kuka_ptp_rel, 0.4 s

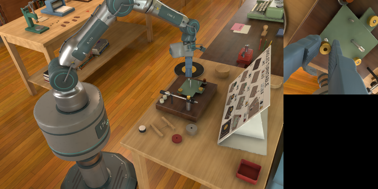R joints -33 44 83 -15 61 -144, 573 282 97, 3 -24 -97, 7 -97 24, 18. Torso joints 138. Base. Camera 662 -810 876, -24 73 -63, 97 23 -10

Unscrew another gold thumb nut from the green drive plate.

PTP_REL {A1 1.94, A2 3.76, A3 -6.73, A4 9.77, A5 8.49, A6 38.80}
GRIP(12.5)
